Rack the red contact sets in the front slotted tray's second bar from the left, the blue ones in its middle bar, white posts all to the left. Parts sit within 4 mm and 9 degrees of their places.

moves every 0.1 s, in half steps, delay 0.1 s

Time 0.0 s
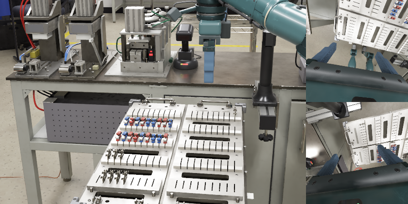C521 R549577626502600499485499401110e613547658 L530581513499600503510497599110e573548457

hold
R500496500 L500496500
R500486500e500486500 L500486500e500486500
R500476500e500476500 L500476500e500476500
R500480500e500478500 L500480500e500478500
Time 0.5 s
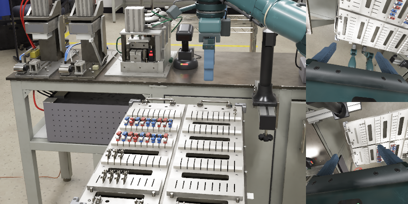C521 R549575626502600499485499401110e613546658 L529579513499600503510497599110e573547458

hold
hold
hold
hold
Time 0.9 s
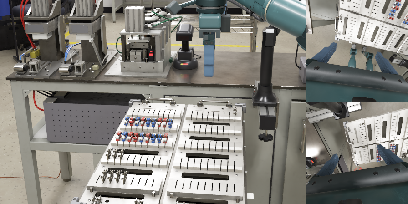C521 R549574626502600499485499401110e613543658 L529577513499600503510497599110e573544457

hold
B503503503
B508508509
B514515517
B520521525
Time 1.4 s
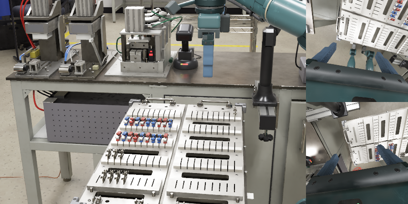C521 R546574623502600499487499401110e611543657 L528577509499600503509497600110e572544455

B526527531
B530532536
B532535539
B533536541
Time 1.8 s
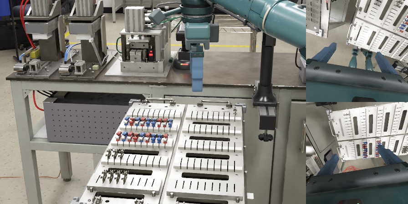C521 R525574600502600499497499400110e589543642 L518577485499600503499497600110e569544438

B533536541
B532534539
B530531536
B526527531
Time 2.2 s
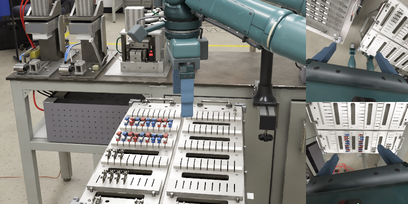C521 R503574569502600500509499400110e561543618 L510578454498600503487497599110e566544413

B521522525
B515516519
B508509511
hold
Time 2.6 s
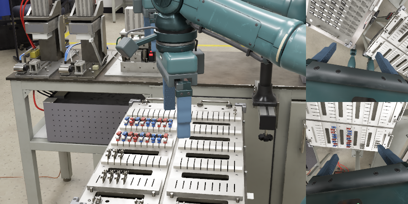C521 R492574550502600500516500401110e545543601 L507578435498600503480497598110e566544397

hold
hold
hold
hold
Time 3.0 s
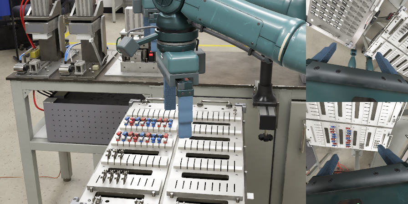C521 R492574550502600500516499401110e544543600 L508577436498600503480497598110e566544396

hold
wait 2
R500502500500502500500
R500504500500506500500
R500506502500512500500
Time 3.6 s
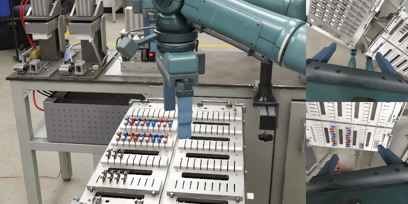C521 R492574550502600500515499401110e544543600 L508577435498600503480497598110e566544396

R498510504500518500500
R498514504502524502500
R498518504502528502500
R500520504500532502500
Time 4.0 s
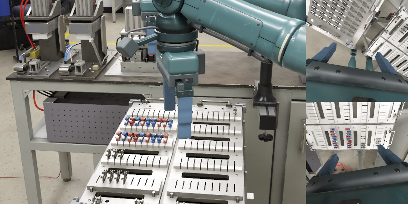C521 R492576550501600500503500400110e544544600 L508577435498600503480497598110e566544396

R498522506500538502500e506502508
R498526508502544502500e506500508
R500528508502546502500e506502508
R500532508500550502500e504508508
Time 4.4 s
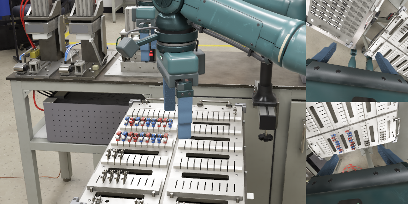C521 R491581552500600501475500403110e545545602 L508577435498600503480497598110e566544396

R500532508500554502500e506510510
R502536508500558502500e506510510
R502538510500562502500e508506510
R502540510500564504500e510506512
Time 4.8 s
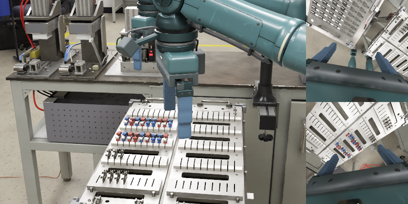C521 R492588554499600501439500421110e546547604 L508577435498600503480497598110e566544396

R504540510500566504500e510506512
R508542512498568504500e510512514
R508542512498570504500e512508514
R510544510498570504500
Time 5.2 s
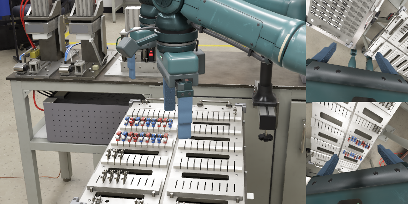C521 R492596557497600502409498459110e548549607 L508577435498600503480497598110e566544396

R510542510498570504500
R512544510498570502500e510510512
R514544510498572502500e510504510
R516544510498572502500e512504512
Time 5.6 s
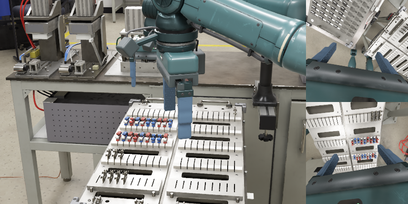C521 R495606559496600503401495510110e551551609 L508577435498600503480497598110e566544396

R518542510496570502500e514508514
R518542510496568502500e514508514
R518540508498566502500e512508512
R520538506498562502500e510510510
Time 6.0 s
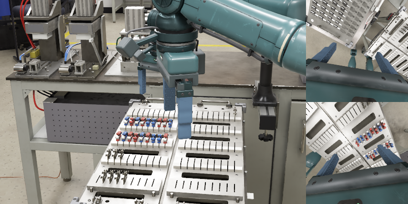C521 R499615562496600503419495558110e553552612 L508577435498600503480497598110e566544396

R520536506496560502500e514506512
R520536508496558500500
R520532506498556500500
R520528504498552500500
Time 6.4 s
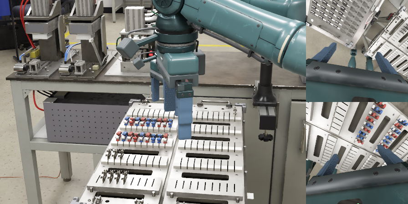C521 R504623563496600502452496588110e555554614 L508578435498600503480497598110e566545396

R518526504498548500500e508504508
R518524504496544500500e508500506
R516522504498538500500e508502506
R516522504498534498500e506504504
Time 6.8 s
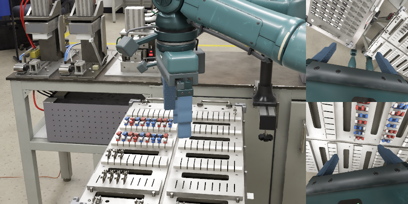C521 R508629564497600502487498599110e557555616 L508577435498600503480497598110e566543396

R512516502498530498500
R510512500498524500500
R510510500498518500500
R508508502500514500500
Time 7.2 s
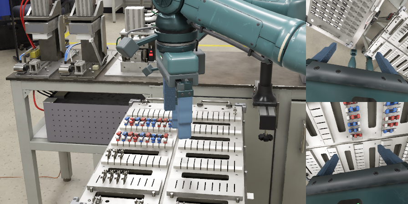C521 R511633564498600501509499600110e559556617 L508577435498600503480497598110e566544396

R504504502500510500500
hold
hold
R478536503500500500460
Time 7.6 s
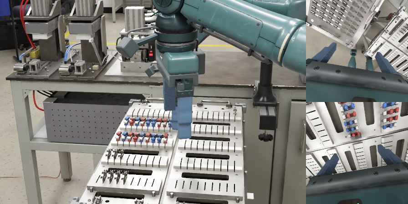C521 R512634565498600501517499599110e559556617 L508577435498600503480497598110e566544396

R460568507500500500460
R458570507500500498460
R466550503500500500460e471512473
R478532501500500502464
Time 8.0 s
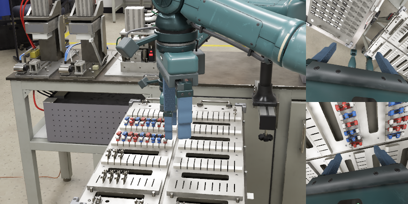C521 R506644566499600501517499599086e554560613 L507578435498600503480497598110e566544396

R488518502
R494508502
hold
hold
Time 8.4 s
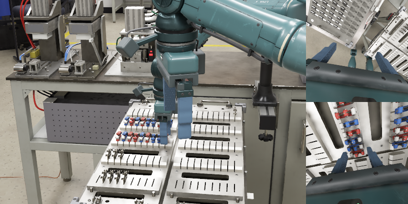C521 R502649566498600501517499599050e552561611 L508577435498600503480497598110e566544396

hold
R500500500500500500460
R500500500500500500460
R500500500500500500460
R500500500500500500460
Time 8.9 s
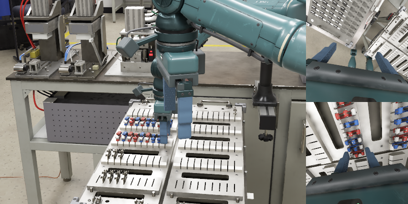C521 R502649566498600501517499599040e552561611 L508577435498600503480497598110e566544396

hold
hold
R500492500
R500474500
R502454498
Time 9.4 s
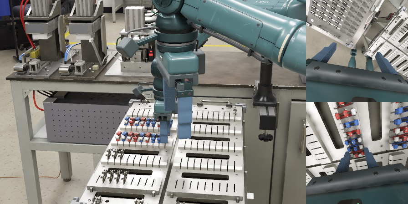C521 R502649566498600501517499599039e552561611 L508577435498600503480497598110e566544396

R504442498
R514448486
R529466467
R549482439
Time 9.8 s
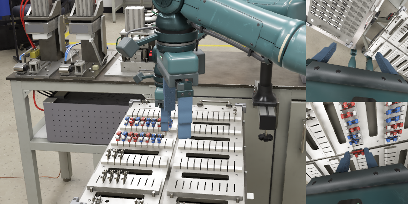C521 R504638565498600501517500599039e554557613 L508577435498600503480497598110e566544396

R568490418
R578494406e473494471
R580500402e463496461
R582506404e459502455
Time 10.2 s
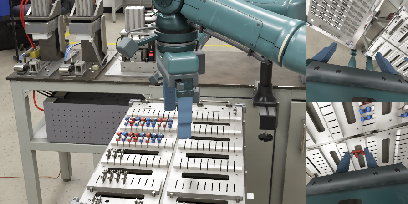C521 R517635549498600501517499599039e551556610 L508577435498600503480497598110e566544396

R586512412e459510451
R586514430e465510451
R577514452e475510461
R561520473e486518480
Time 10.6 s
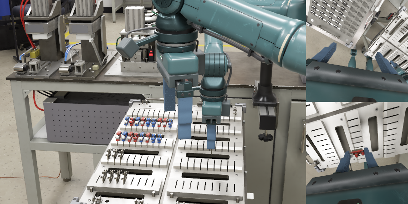C521 R535637530498600501517499599039e543557600 L508578435498600503480497598110e566544396

R546534493e494522490
R530534503e500522500
R518522504e502516500
R508510502
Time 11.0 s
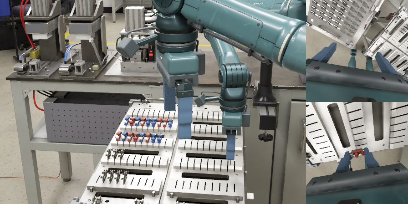C521 R545643527498600501517499599039e541561597 L508578435498600503480497598110e566544396

hold
R500502500
hold
hold
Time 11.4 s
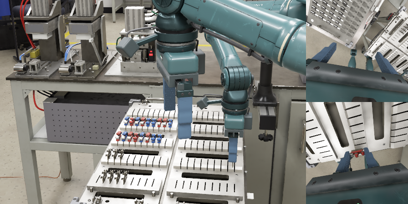C521 R546645527498600501517499599039e541562597 L508577435498600503480497598110e566544396

R502504502
R504508504
R506506506
R508504508
